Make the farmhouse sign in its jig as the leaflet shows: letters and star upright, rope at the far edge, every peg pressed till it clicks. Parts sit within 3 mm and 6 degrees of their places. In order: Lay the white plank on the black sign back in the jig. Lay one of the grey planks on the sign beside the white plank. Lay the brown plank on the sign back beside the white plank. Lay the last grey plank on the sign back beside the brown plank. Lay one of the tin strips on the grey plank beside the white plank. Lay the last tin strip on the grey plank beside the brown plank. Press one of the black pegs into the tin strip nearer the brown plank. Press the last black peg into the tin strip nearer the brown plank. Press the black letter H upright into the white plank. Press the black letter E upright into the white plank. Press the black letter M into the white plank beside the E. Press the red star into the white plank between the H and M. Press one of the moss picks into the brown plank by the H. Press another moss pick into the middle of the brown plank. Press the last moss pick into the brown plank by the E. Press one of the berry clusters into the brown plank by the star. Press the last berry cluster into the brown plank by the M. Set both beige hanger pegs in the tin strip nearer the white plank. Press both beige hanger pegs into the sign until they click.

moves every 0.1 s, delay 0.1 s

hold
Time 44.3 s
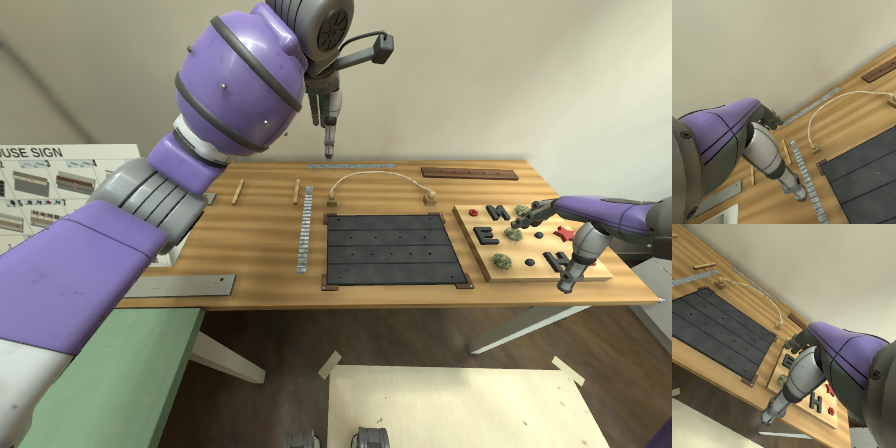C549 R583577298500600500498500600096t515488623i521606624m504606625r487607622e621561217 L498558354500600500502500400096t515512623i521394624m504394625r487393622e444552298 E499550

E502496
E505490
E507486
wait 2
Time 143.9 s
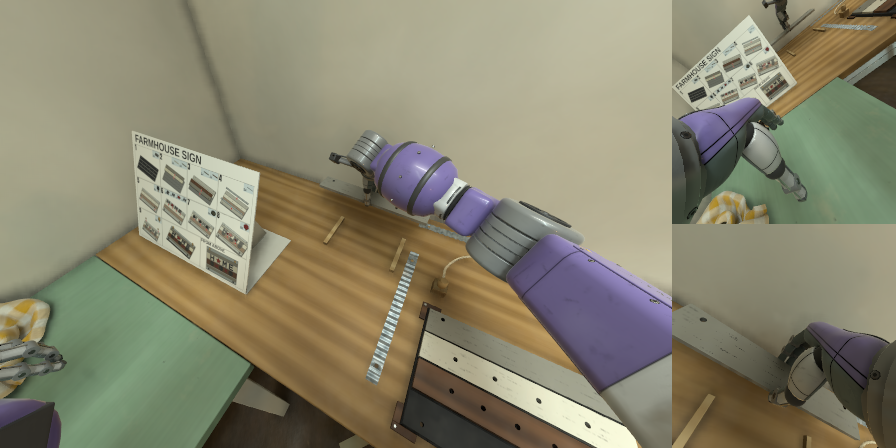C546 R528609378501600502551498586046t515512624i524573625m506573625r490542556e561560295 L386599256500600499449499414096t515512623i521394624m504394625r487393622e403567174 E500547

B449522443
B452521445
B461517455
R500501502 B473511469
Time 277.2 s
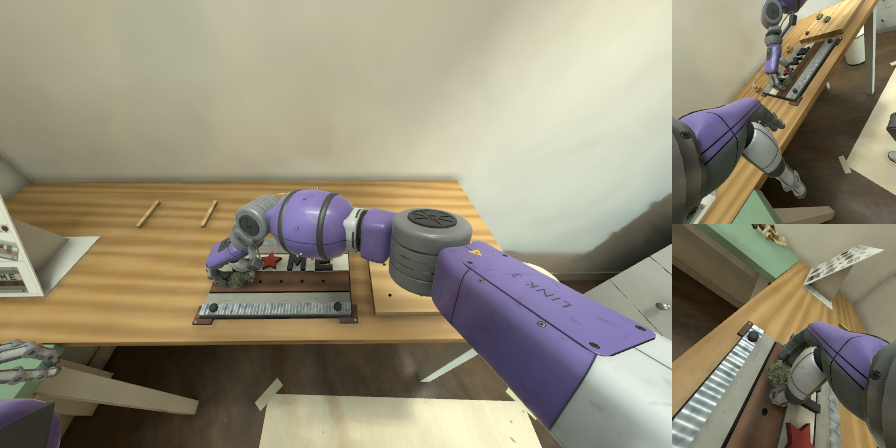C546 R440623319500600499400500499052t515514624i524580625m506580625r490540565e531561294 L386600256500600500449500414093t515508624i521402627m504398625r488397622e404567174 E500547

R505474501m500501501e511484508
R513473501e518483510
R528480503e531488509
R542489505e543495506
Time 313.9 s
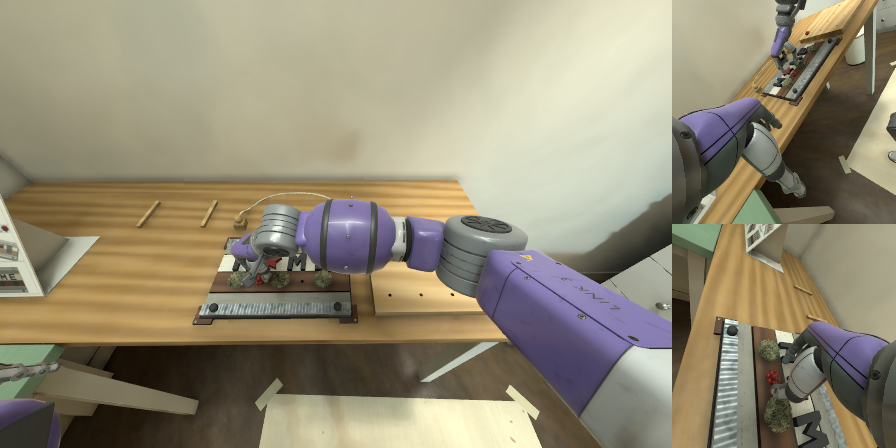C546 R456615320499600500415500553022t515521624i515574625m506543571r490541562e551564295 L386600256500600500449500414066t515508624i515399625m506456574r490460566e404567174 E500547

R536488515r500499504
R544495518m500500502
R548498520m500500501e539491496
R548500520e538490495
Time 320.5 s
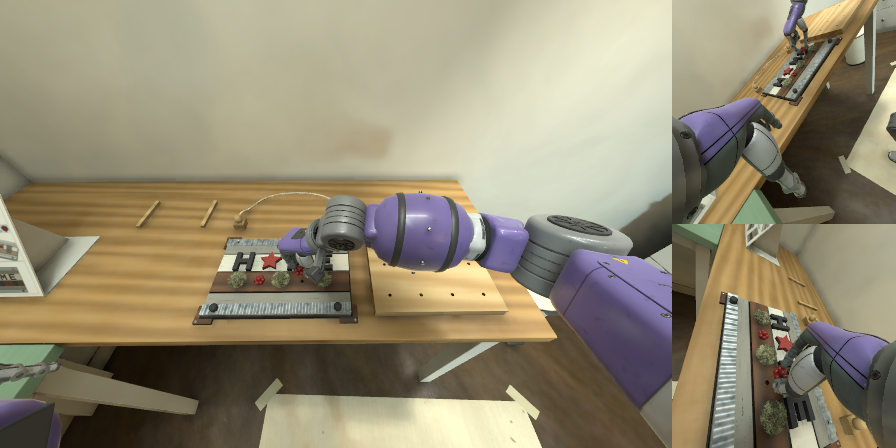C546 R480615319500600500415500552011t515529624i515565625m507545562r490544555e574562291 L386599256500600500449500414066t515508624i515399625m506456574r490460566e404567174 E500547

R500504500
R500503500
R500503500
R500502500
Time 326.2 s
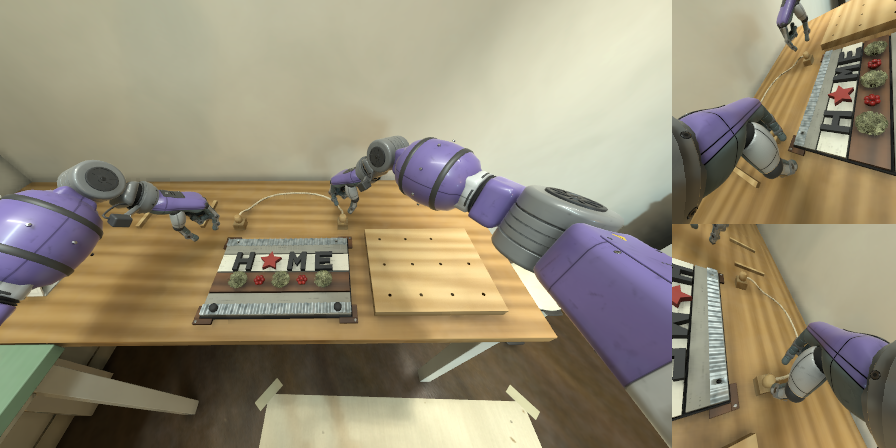C546 R507611370501600500423501564021t515522624i515573625m506543574r490541566e568555296 L419609349500600499428500431021t515479624i515428625m506457575r490460566e398569266 E500547

L516504547501504500500
L513504540501503501500
L509502527
L503501512
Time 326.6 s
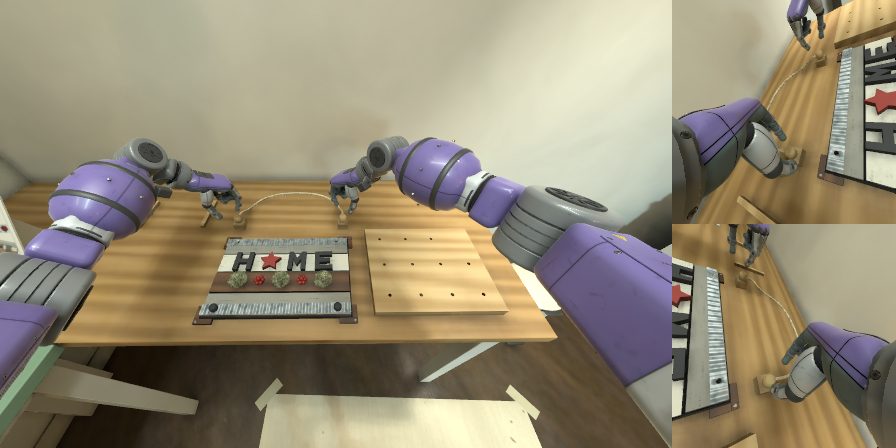C546 R506611370501600500423501564021t515522624i515573625m506543574r490541566e568555296 L426611368500600499424499435021t515479624i515428625m506457575r490460566e412564283 E500547

L499501503501500500500
hold
hold
L500500500
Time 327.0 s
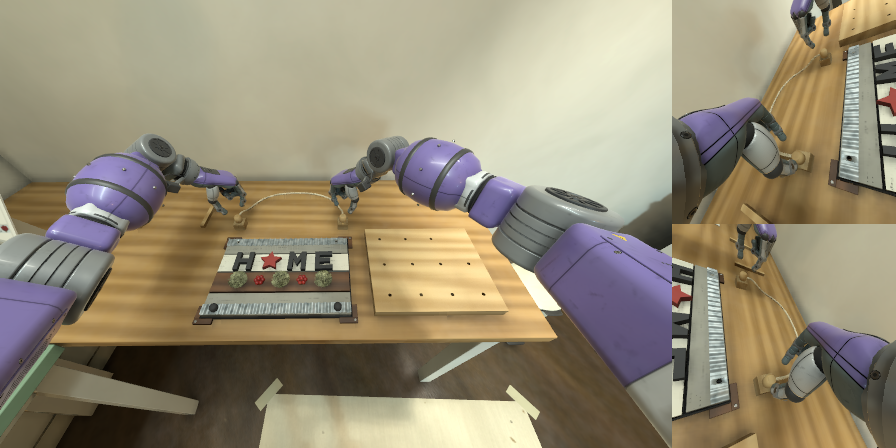C546 R507611370501600500423501564021t515522624i515573625m506543574r490541566e568555296 L427611369500600500424500436021t515479624i515428625m506457575r490460566e413563284 E500547

R500506500 L500505500
R500515501501499501500 L500515500
R499521501 L500521500
R500518501 L501518501
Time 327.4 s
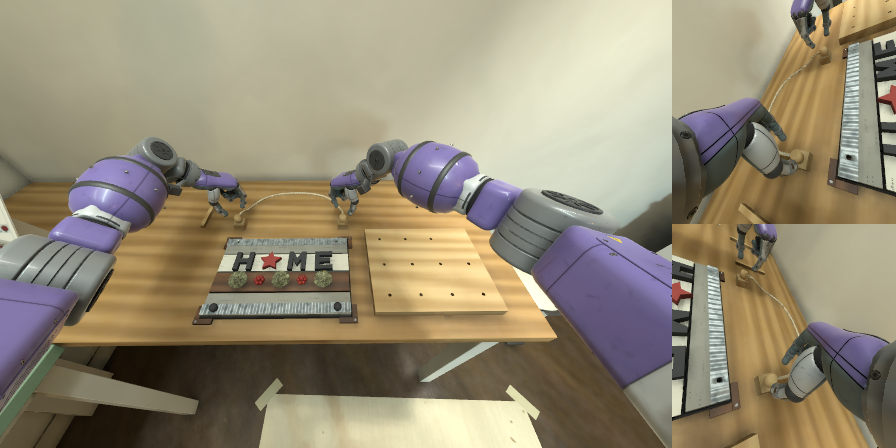C546 R507615370500600500423500564021t515522624i515573625m506543574r490541566e567558295 L427615369500600500424500435021t515479624i515428625m506457575r490460566e415565284 E500547

R500514500 L500514500
R500512500 L500512500
R500509500 L500509500
hold
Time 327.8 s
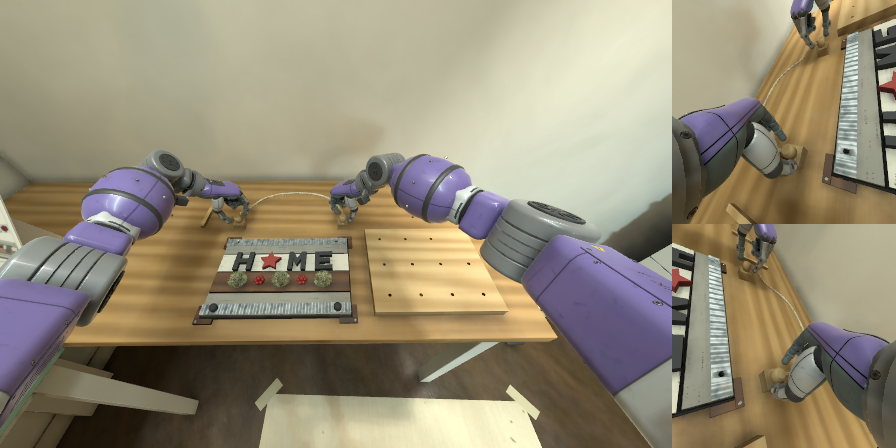C546 R506621370500600501423499563021t515522624i515573625m506543574r490541566e565560295 L427621369500600500424500435021t515479624i515428625m506457575r490460566e416566285 E500547

hold
Rt500502500i500499500 Lt500498500i500502500
Rt500504500i500496500 Lt500496500i500504500
Lt500496500i500504500
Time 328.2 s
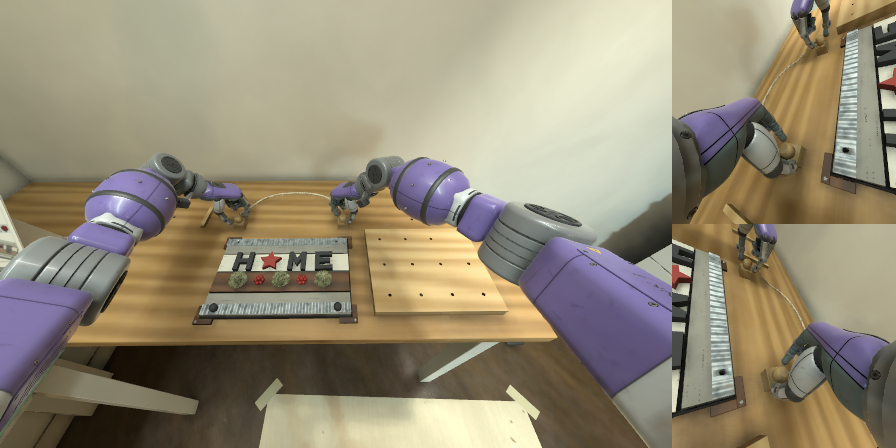C546 R506622370500600501423499564019t515524624i515572625m506543574r490541566e565560295 L427622369500600500424500435019t515477624i515429625m506457574r490460566e417566285 E500547

Rt500503500 Lt500496500i500504500
Rt500503500i500497500 Lt500497500i500504500
Ri500497500 Lt500497500i500504500
Rt500503500i500497500 Lt500497500i500505500
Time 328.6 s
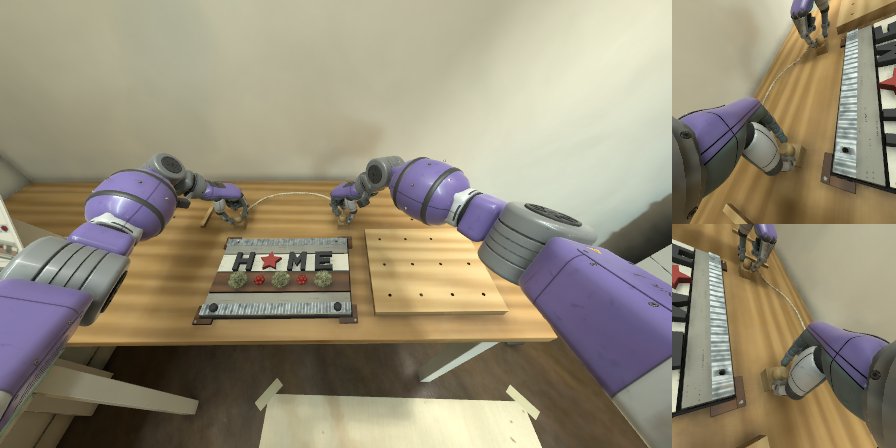C546 R506622370500600501423499564013t515527624i516568625m506543574r490541566e565560295 L427622369500600500424500435012t515473624i516434625m506457574r490460566e416566285 E500547

Rt499503500i499497500 Lt500497500i500505500
Rt499503500i499497500 Lt500496500i500505500
Rt500503500i500496500 Lt500498500i500503499
Rt500503500i500496500 Lt500491498i501509497m500500497r500499498
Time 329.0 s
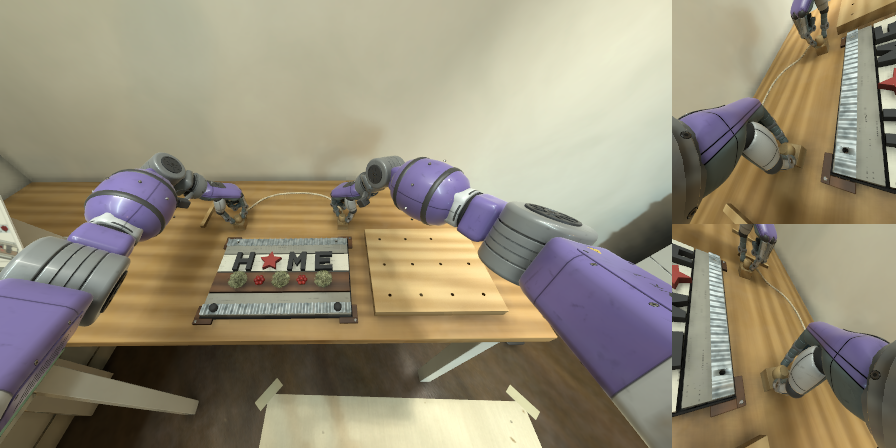C546 R506622370500600501423499564009t515530624i515565625m506543574r490541566e565560295 L427622369500600500424500435009t515471625i515437626m506457574r490460566e416566285 E500547

Rt500501500i500498500 Lt501485495i502515494r500500497
Rt501508498i501492498m500500498r500500499 Lt501483495i502515495m500500497r500500497
Rt501514495i502486495m500500497r500500497 Lt502483495i503516495m500500497r500500497
Rt502516495i503484495m500500497 Lm500500497r500500497
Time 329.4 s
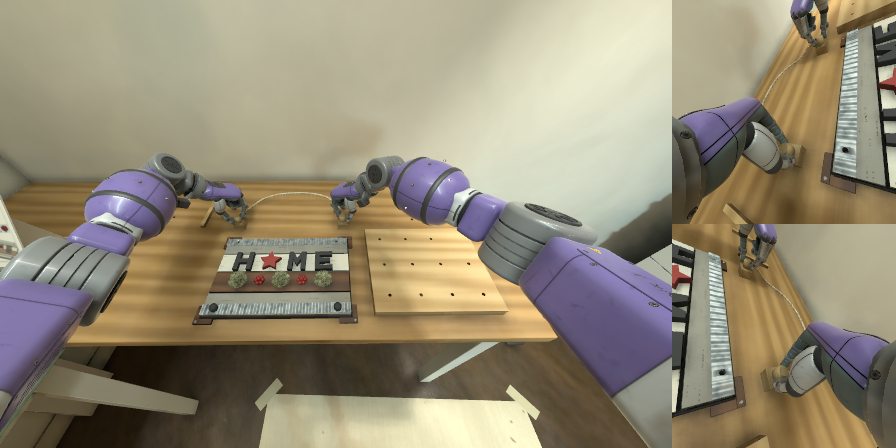C546 R506622370500600501423499564007t515531624i515563625m506543572r490541564e565560295 L427622369500600500424500435007t515470624i515439625m506456571r490460562e416566285 E500547

Rt502517495i503484495m500500497r500500497 Lm500500497r500500497
Rm500500497r500500497 Li502516494m500500497r500500497
Rm500500497
Rm500500497r500500497 Lm500500497r500499497
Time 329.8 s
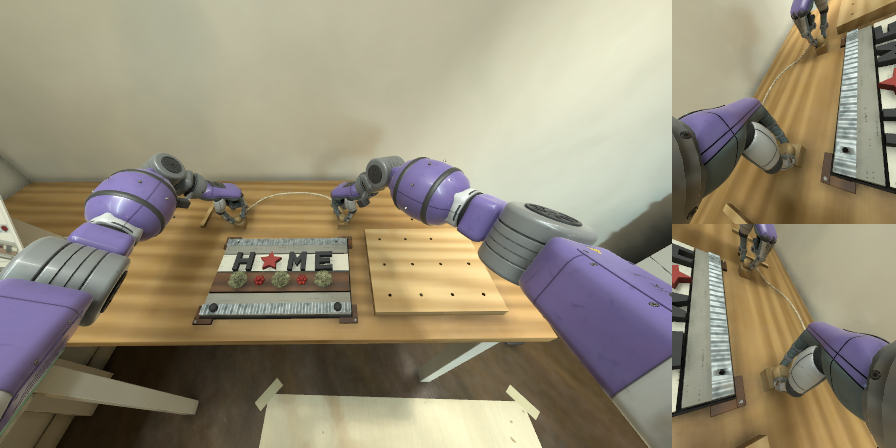C546 R506622370500600501423499564007t515532624i516563625m506543569r490541561e565560295 L427622369500600500424500435007t515470624i516439625m506456567r490460559e416566285 E500547

hold
Rm500500497r500501497 Lm500500497
R499499500 L500499500r499499499
R499494500m500500497e502493502 L500494500
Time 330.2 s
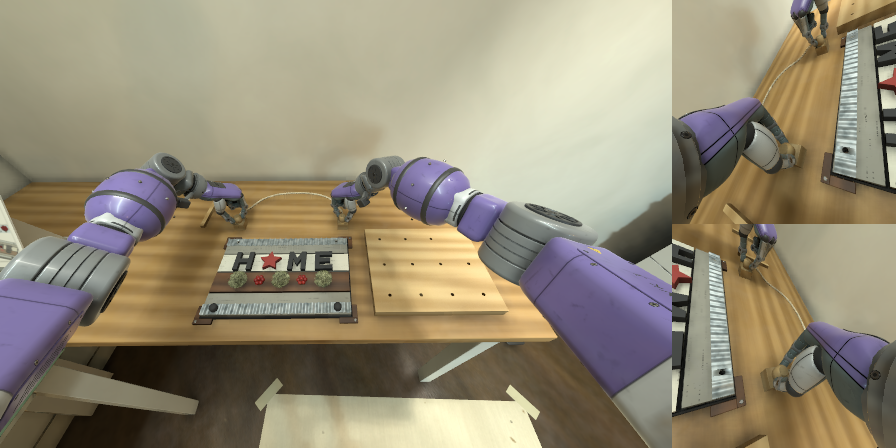C546 R506622370500600501423499564007t515532624i516563625m506544565r490542557e565560295 L427622369500600500424500435007t515470624i515439625m506456564r490458556e416566285 E500547

R499488500m500501498r499501499 L500488500m500499499r500498499
R500484500 L500485500
R500484499 L500485499
R499482495 L501481496
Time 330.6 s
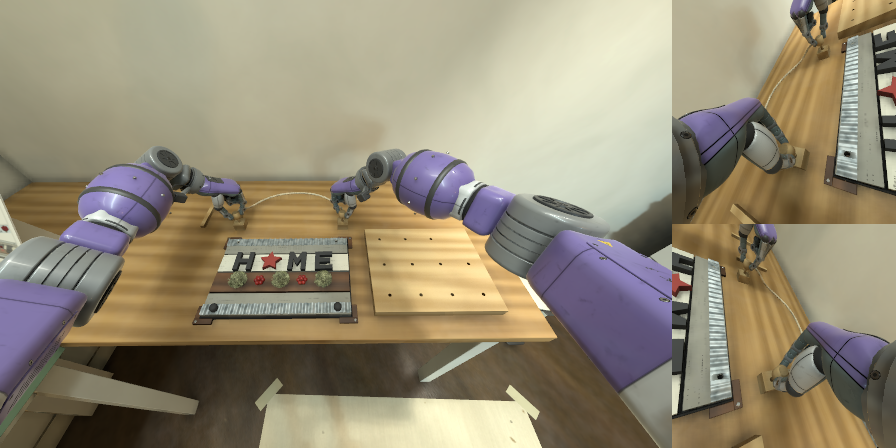C546 R506616370500600501423499564007t515532624i516563625m506544563r489542556e567557296 L427616369500600500424500435008t515470624i515439625m506455563r490457555e414565284 E500547

R498480489 L502479489
R495483477 L506484477
R492490467 L508491467
R491497464 L509497464e474512466
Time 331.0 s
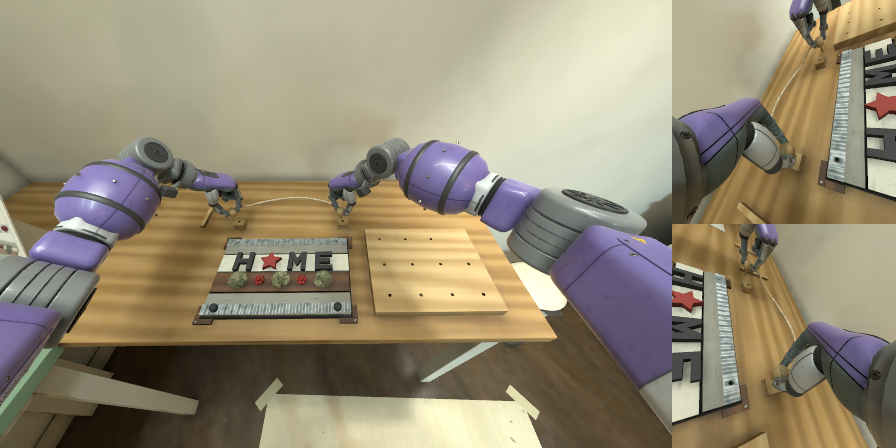C546 R504609361500600501423499564007t515532624i516563625m506544563r489542556e575554294 L429609361499600500424500435008t515470624i515439625m506455563r490457555e406569275 E500547

R493502469 L508501469
R495507477 L506507477
R497509486 L504509486
R498507494 L502507494
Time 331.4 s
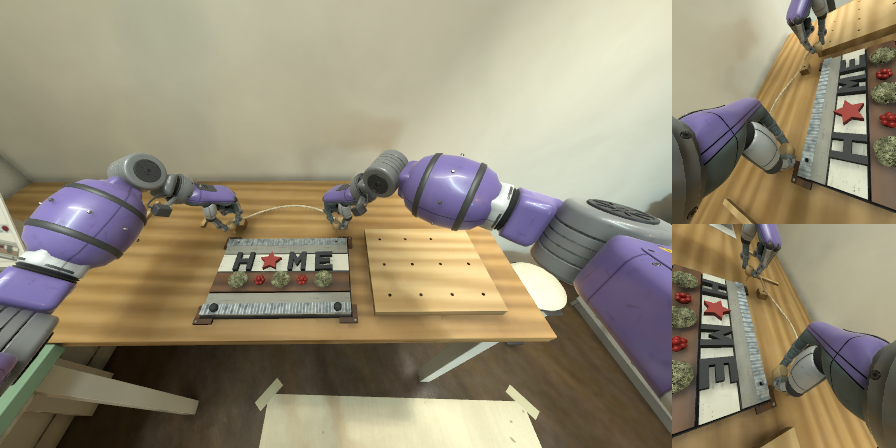C546 R502611351500600501423499564007t515532624i516563625m506544563r489542556e580556291 L431611350500600500424500435008t515470624i515439625m506455563r490457555e400572265 E500547

R499505498 L501505499t501488497i501510497
R500504500 L500504500t501492498i501506498
R500503500 L500504500
R500502500 L500503500r500500501
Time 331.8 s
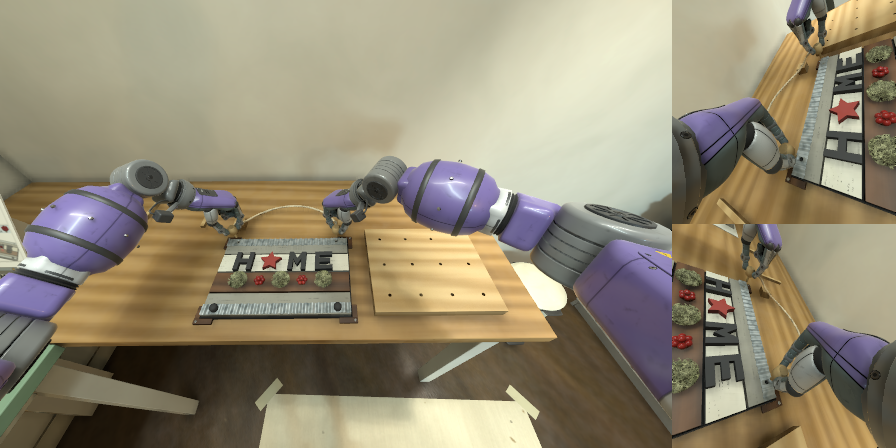C546 R502613351500600501423499564007t515532624i516563625m506544563r489542556e580557291 L432613350500600500424500435009t515470624i515438625m506455563r490457555e400573265 E500547

R500502500 L500503500
hold
hold
hold
R500505500501500501500e502500499 L500504500
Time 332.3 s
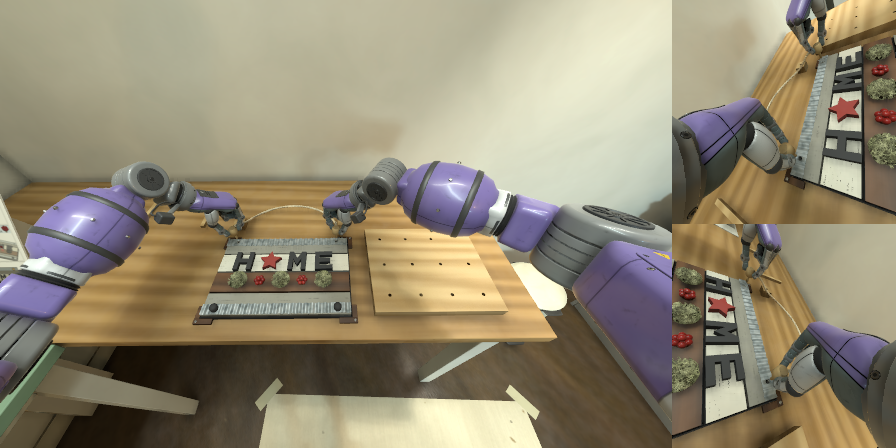C546 R502614351500600501423499564007t515532624i516563625m506544563r489542556e580557291 L432614350500600500424500435009t515470624i515438625m506455563r490457556e400573265 E500547

R501510499502500501500 L500509499
R502511500502500501500 L500511499
R501509500 L500508500
R500508500 L500505500
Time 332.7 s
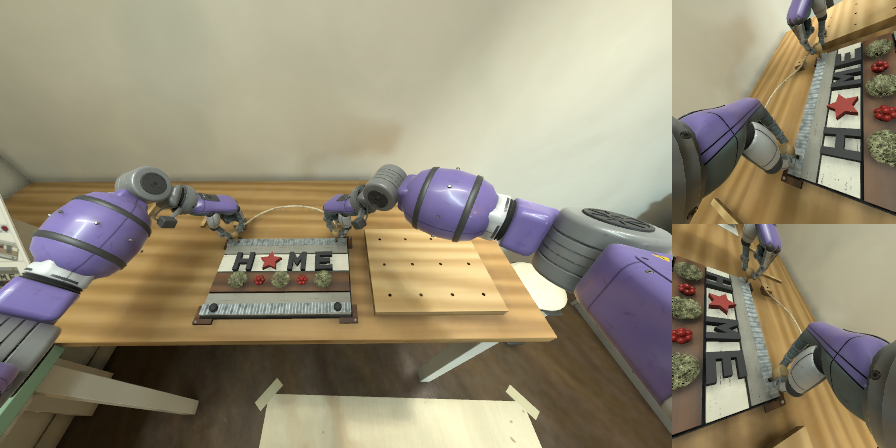C546 R502617351498600503423497563007t515532624i516563625m506544563r489542556e580559290 L432617350500600500424500435009t515470624i515438625m506455563r490457556e401574264 E500547

R500508499
R500507499t503516495m500501499r500501499 L500503500
R500507500 L500505500
R500508500 L500507500
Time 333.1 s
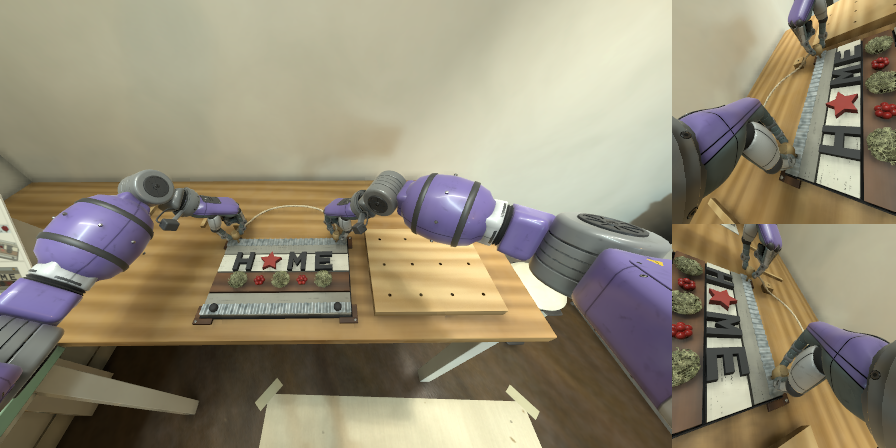C546 R502620351498600503423497563007t516532624i516563625m506545563r489543556e580560290 L432619350500600500424500435008t515470624i515438625m506455563r490457556e401575264 E500547

R500508500 L500507500500499500500
R500509500 L500508500t501491498i501509498
R500510500 L500508500500500500500t501489497i502511497
L499508500t501488496i502512496
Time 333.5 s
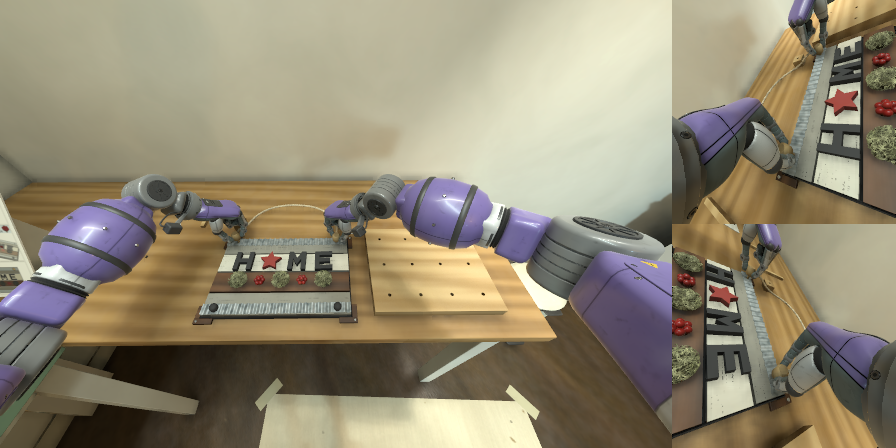C546 R502622351498600503423496563007t516532624i516563625m506545562r489543555e579562290 L432621350500600500424500435008t516469624i515438625m506455563r490457556e401576264 E500547

L499508501t501486496i502514496r500500499
Lt501485495i502515495
Lt501484495i503516495
hold
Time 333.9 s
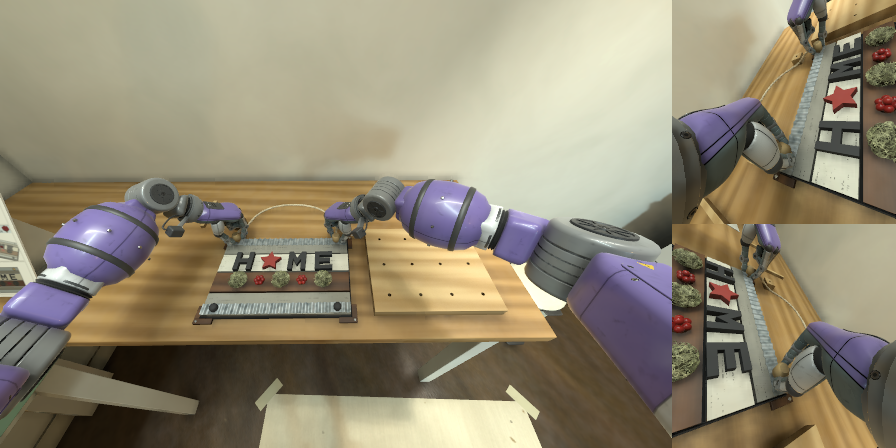C546 R502623351498600504423496563007t515532624i516563625m506545562r489543555e579562290 L432623350500600500424500435007t516469624i516439625m506455563r490457556e402576264 E500547

hold
R500502499t504523491i503477491 L499502500t501477492i503523491
R500501499t503519493i502481493 L499500500t501481494i502519493
Rt501506498i501493498 Lt500493498i499506498
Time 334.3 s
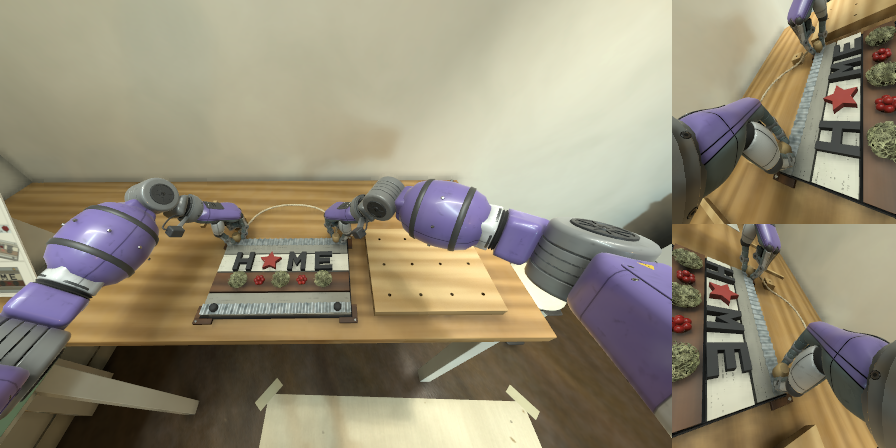C546 R502623351498600503423496563007t515533624i515563625m506545562r489543555e579562289 L432623350500600500424500435006t516468624i520440625m506455563r490457555e402576264 E500547

Rt500499500i501501500 Lt501501500i498499500
Rt500498500i501501500 Lt501502500i499498500
Rt500498500i501502500 Lt501502500i499498500
Rt500498500i500502500 Lt500502500i499498500
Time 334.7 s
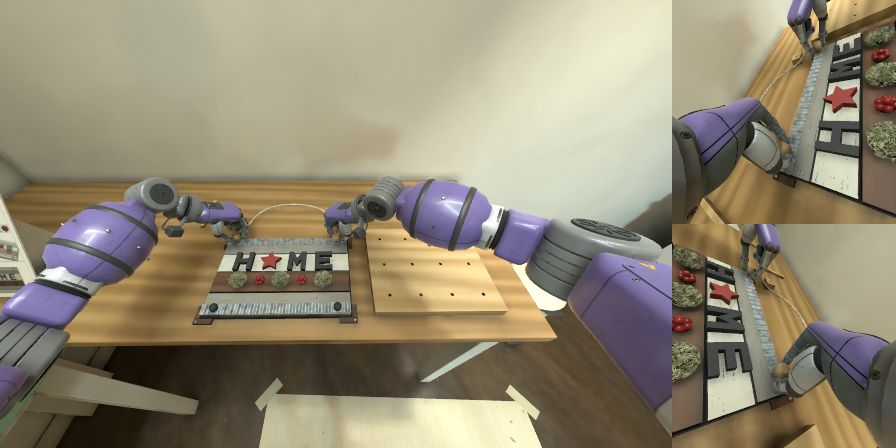C546 R502623350498600503423497563010t515530624i516565625m506545562r489543555e579562289 L432623350500600500424500435010t516471624i517436626m506455563r490457555e402576264 E500547

Rt501494500i500505500m500499502r500499502 Lt500506500i500494500m500500502r500501502
Rt500494500m500499505r500499505 Lt499506500i499494499m500501505r500501505
Ri499503500m500499506 Lt499504500m500502507r500501505
Rm500500506r500499505 Lm500501507r500501505
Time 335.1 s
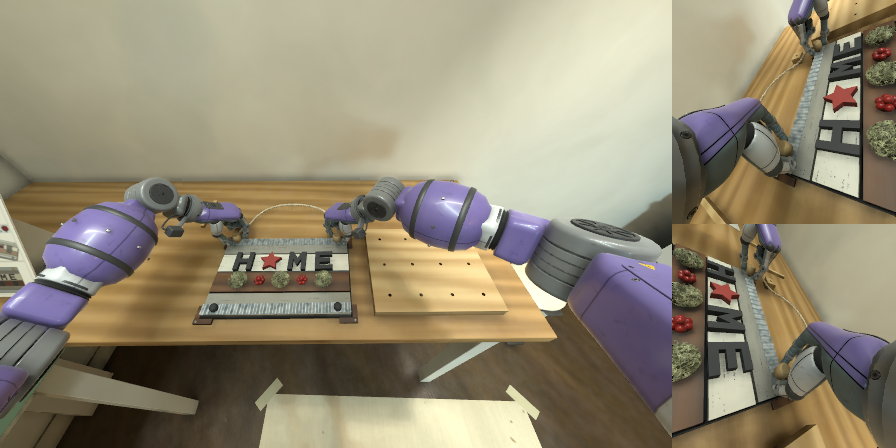C546 R502623350498600503423497563018t515525624i516570625m506544566r489542559e580562289 L431623350500600500424500435018t516476624i516431625m506456567r490458559e402576264 E500547

R500499500m500500506r501499505 L501499500i499500500m500500506r500501505
R500493500m500500505r501499504 L501494500r500501504
R500487500t500502501i500497500m500500504r500499503 L500488500t499498501m500500502r500501503
R500485500t500504501i500495500r500499502 L499485500t500496500i500503500
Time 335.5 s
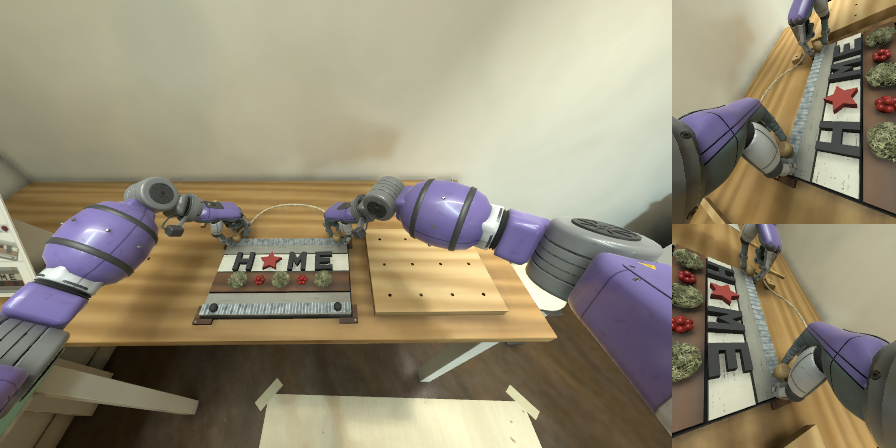C546 R502621350498600503423497563019t515524624i515570625m506544573r490541565e580560289 L432621350500600500424500435019t515477624i515430625m506457573r490459565e401575264 E500547

R500487500t500504500i500495500m500500501 L499487500t500496500
R500493500t500506500i500495500 L500493500t500495500i500503500
Rt500504499i500497499 Li500503500
R500500500t501512497i502489497m500500498r500500498 Lt500496500i500503500
